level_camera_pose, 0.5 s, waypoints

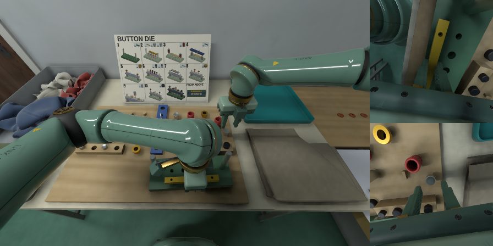R 166 417 343, 0 100 0, 100 0 10, 38. L 20 431 147, 0 100 0, -5 0 100, 15. Base. Head 0 50. Camera 499, 0 77 64, 100 0 0
R542604336500600500600500510038 L505608287500600500495500600015 B500500500 E500500

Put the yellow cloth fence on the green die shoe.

L505610287500600500495500600000
